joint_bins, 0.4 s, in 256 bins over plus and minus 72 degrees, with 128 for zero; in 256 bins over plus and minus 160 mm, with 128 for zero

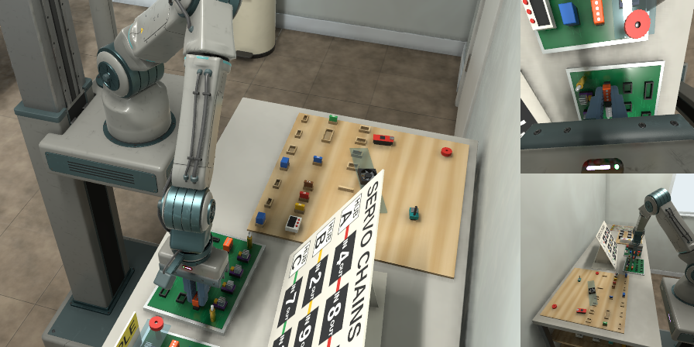R joints 25 41 -38 109 37 43 9, 346 -394 892, 0 0 -100, -100 6 -1, 11. Torso joints 535. Base. Camera 652 -1046 1835, -21 71 -67, 96 28 0

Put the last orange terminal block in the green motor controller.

129 130 130 128 130 126 127 0 128 128 128 128
